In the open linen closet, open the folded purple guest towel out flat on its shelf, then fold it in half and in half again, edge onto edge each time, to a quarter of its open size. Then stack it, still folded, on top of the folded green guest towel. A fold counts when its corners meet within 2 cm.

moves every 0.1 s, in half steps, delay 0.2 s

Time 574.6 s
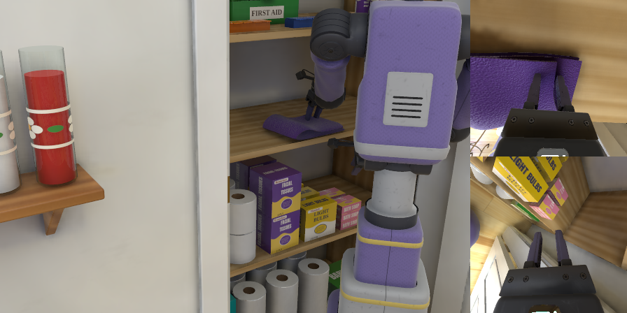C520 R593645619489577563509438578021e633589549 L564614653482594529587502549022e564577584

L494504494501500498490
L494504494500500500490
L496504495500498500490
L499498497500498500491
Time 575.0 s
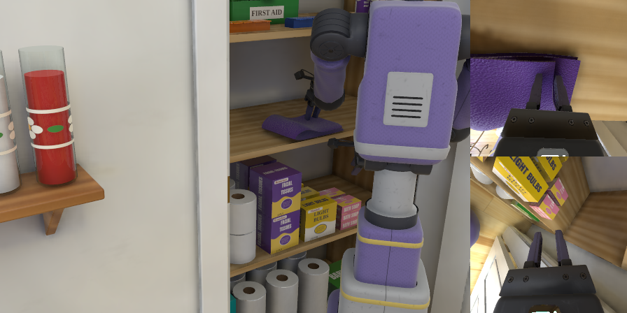C520 R593645619489577563509438578021e633589549 L564614653483594530587500549019e563578583

L503490499
L504486501501500498491
L504484501501500498492
L504490498500500500493
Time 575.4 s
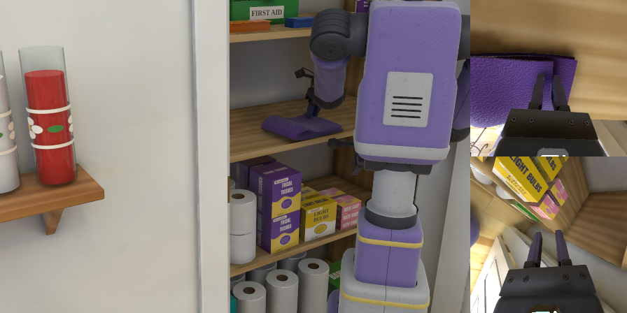C520 R593645619489577563509438578021e633589549 L564612653483594530587500550014e563578584

L502496497500500500495
L502498497500500500495
L501500498500500500495
hold
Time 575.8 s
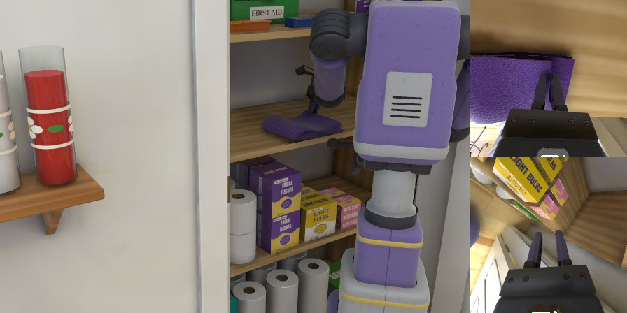C520 R593645619489577563509438578021e633589549 L565611653483594530587500550009e564577584

L502498497
hold
hold
hold
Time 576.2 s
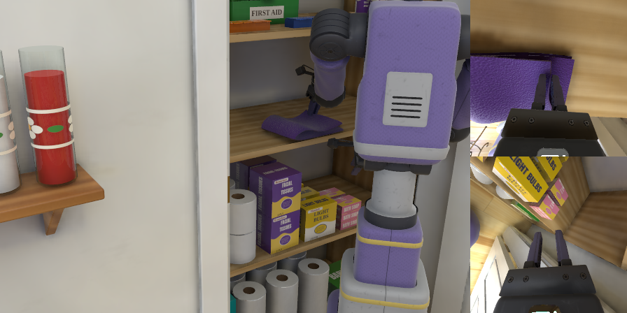C520 R593645619489577563509438578021e633589550 L565611653483594529587501549009e564577585

L507500500
L513502506
L518502509
L524502511
L524502511
L522500510
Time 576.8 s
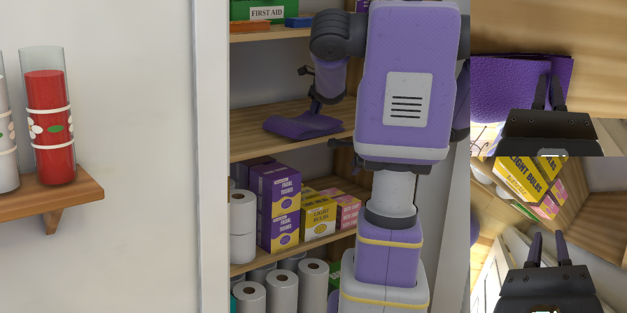C520 R593645619489577563509438578021e633589550 L567611655482594529587501550009e565575586

L517500507
L512502503
L507502500
hold
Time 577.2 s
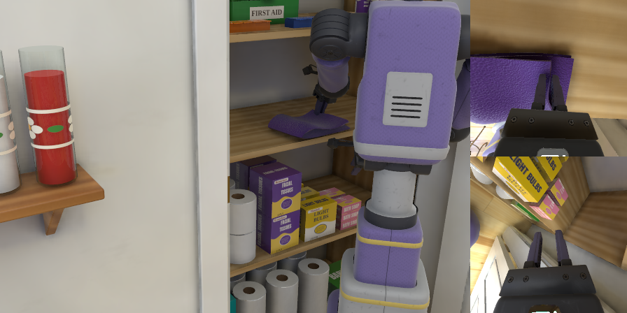C520 R593645619489577563509438578021e633589550 L571611658482594529587501550009e567571589

hold
L502492497503502499500
L501484496504502501500
L498478496509502501500
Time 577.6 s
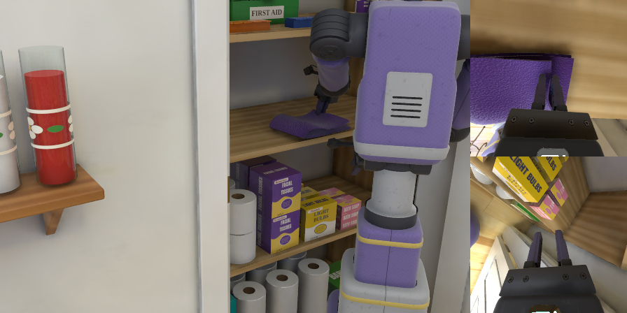C520 R593645619489577563509438578021e633589550 L572611658482594529587501549009e568570589

L498474496509502501500
L501476496508502503500
L503478495508502503500
L507480500510504499500
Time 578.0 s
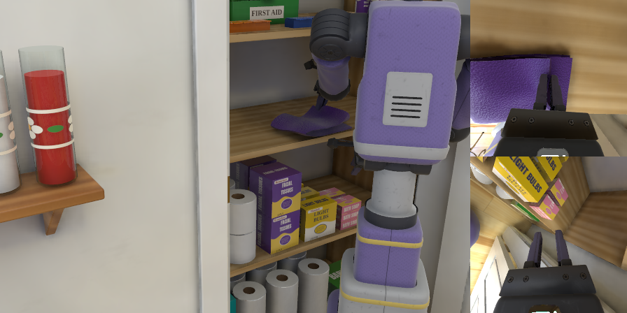C520 R593645619489577563509438578021e633589549 L571606658482592535588499548005e567573587

L514482504510504499490
L516486506508502498500
L514490504507502497500
hold
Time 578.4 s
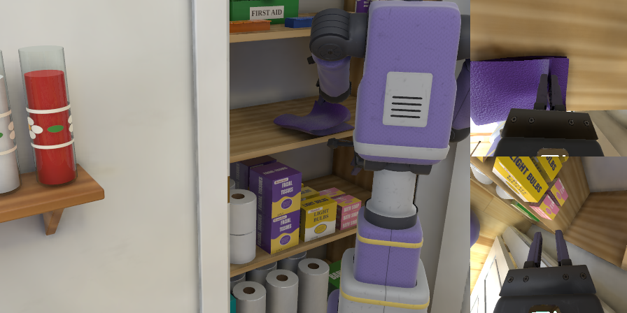C520 R593645619489577563509438578021e633589549 L573603659483590541589496545004e568574586

hold
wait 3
L501504498497498501500
L503512499493498503500
L506518499491496503500
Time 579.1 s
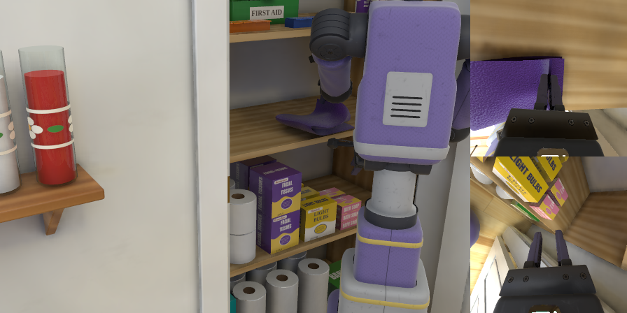C520 R593645619489577563509438578021e633589549 L574602660484589543589495545004e568574586

L506522499489496505500
L506522499489496505500
L505524496489496505500
L502522494489496505500
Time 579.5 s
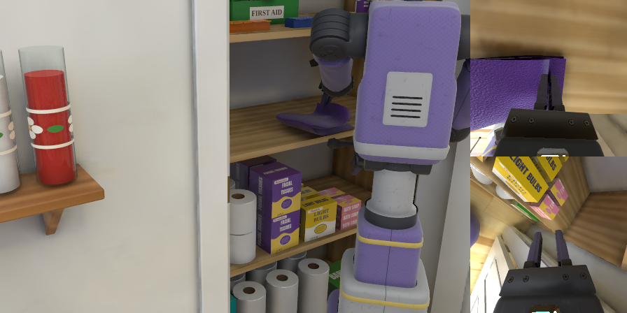C520 R593645619489577563509438578021e633589549 L575606661480591537588500547004e570570589

L499514494493498503500
L499508494496498502500
hold
L498500492
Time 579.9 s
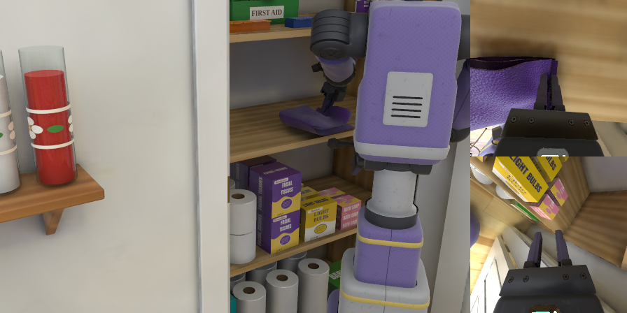C520 R593645619489577563509438578021e633589549 L576610661476593530587506549005e571563593

hold
hold
hold
hold
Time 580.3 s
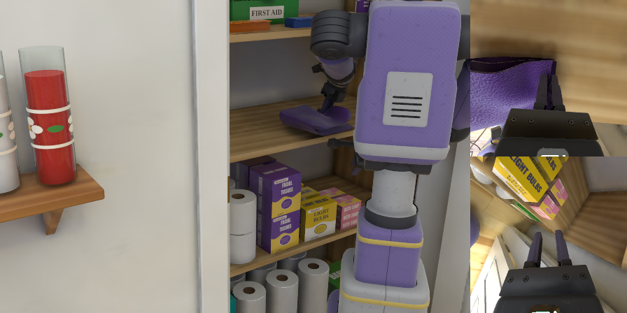C520 R593645619489577563509438578021e633589549 L576611661475593529586507550005e571562593

L498500492501500498526
hold
hold
L497498493
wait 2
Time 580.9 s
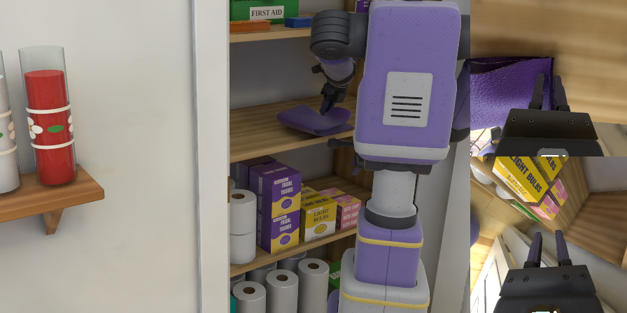C520 R593645619489577563509438578021e633589549 L576611661476593529586507550022e571563593

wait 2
L499492494
L501482496506502499500
L502472497510504499500
L501464496513504499500
